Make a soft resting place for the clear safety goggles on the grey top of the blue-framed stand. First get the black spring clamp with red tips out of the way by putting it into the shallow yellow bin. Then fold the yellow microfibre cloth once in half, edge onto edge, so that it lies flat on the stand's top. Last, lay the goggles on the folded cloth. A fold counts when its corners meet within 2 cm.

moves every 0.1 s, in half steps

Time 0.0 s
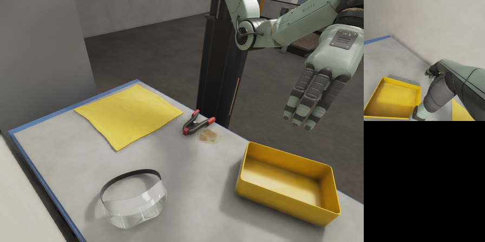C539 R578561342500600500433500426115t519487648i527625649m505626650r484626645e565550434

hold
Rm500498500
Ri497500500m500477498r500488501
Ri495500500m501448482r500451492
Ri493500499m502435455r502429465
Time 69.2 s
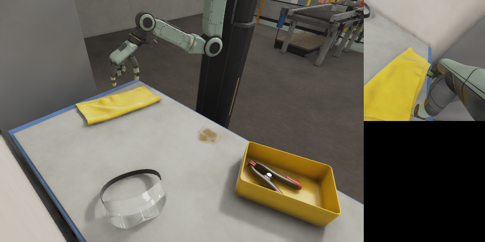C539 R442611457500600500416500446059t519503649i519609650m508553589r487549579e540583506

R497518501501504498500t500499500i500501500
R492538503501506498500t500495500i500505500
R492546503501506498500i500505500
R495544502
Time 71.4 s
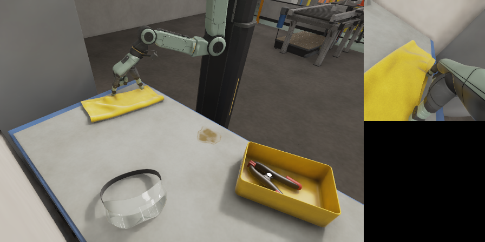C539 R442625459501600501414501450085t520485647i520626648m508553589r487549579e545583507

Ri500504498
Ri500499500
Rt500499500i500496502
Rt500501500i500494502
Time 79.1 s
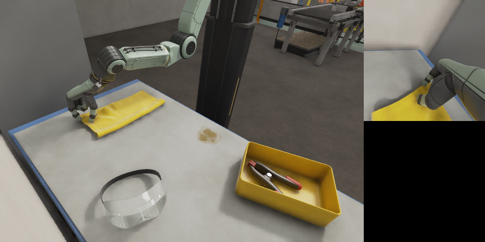C539 R413624403496599486401498514014t520533648i520580650m508553589r487549580e505574473

R511502498501500503500t500506500i501492500
R511502498500500504500t500502500
R509500499t500502500i501494500
R504502500501502503500t500502501i501494500
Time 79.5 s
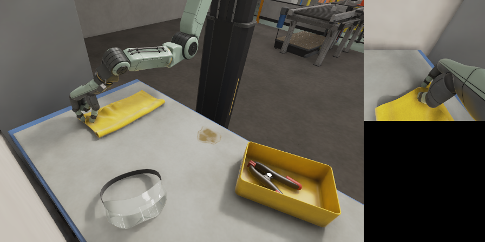C539 R415624403494599487401496514004t520539648i521572650m508553589r487549580e507575474

R503502499
Rt499503501i500494500
Rt499505500i500494500
Rt500505500i501494500
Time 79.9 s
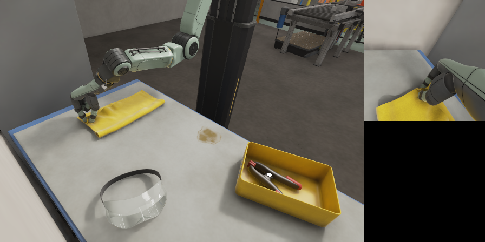C539 R416624402493599487401495515000t520542649i522567651m508553589r487549580e507575474

Rt500507499i501493498
Rt500507499i501493498
Rt501510497i502489497r500500499
Rt502522492i504477491m500500497r500500497
Rt504535485i507464483m500499496r500500496
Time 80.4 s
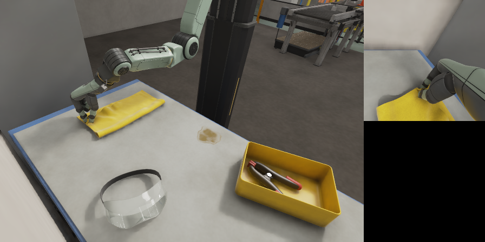C539 R416624402493599487401495515000t520544650i522565651m508553589r487549579e507575474

Rt504537483i507462481
Rm500500496r500500497
Rt504538483i507463481m500500496r500500497
Rm500500496r500500497
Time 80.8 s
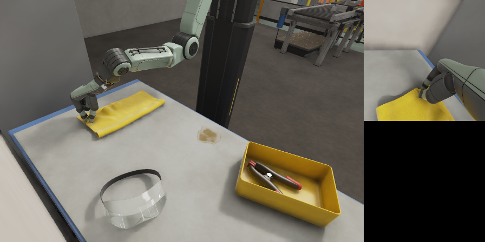C539 R416624402493599487401495515000t520544649i522563650m508552583r487549575e507575474

Rm500500496r500501497
Rm500500496r500501497
Rm500500496r500501497
R500496500499498497500m500501497r500501497
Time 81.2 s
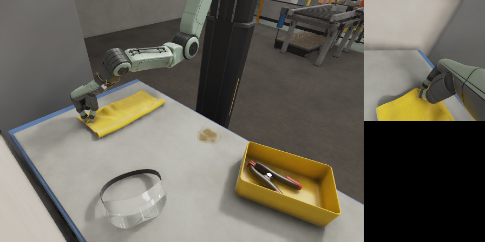C539 R416624402493599487401495515000t520544649i522563650m508552579r487550571e507575474

R500484500498498493500m500501498r500501497
R499470497498498489500m500501498
R498458493497498484500m500501499r500501498
R498454493499498480500t504539482
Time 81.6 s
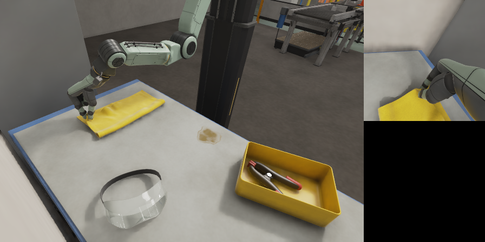C539 R416618402502599486401504513000t520544649i522562650m508553576r487551568e504574472

R495454496499498480500
R492460499497496480500
R488466504497496480500
R481482510498498478500
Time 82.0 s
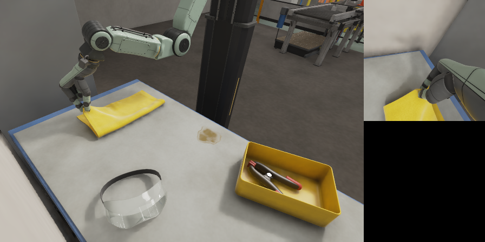C539 R415610401517597484402519511000t520544649i522562650m508554576r487551567e497570469

R477508517497498475500
R475528521496496477500
R475536521497496480500
R478534517497498484500
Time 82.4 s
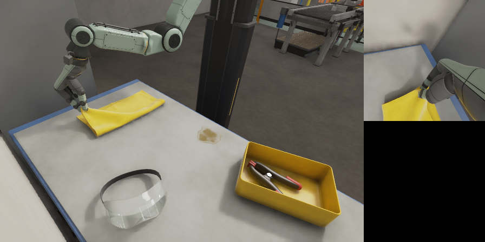C539 R411614405534592483407536508000t519544649i522562650m508554576r487551567e488565468

R484528513498498489500
R490518509498500493500
R496508505500500496500
hold
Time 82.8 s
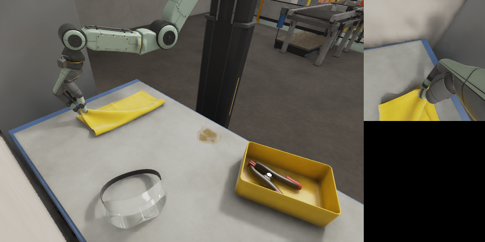C539 R409618407541589482410542507000t519544649i522562650m508554576r487551567e484563469

hold
R498500506
R493500512
R491504514499500497500
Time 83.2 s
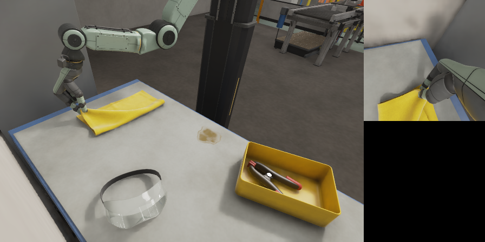C539 R408618409541590482410542507000t519544649i522562650m508554576r487551567e484563469

R491510512498500495500
R495514509500500496500
R496516505501500496500
R499518504
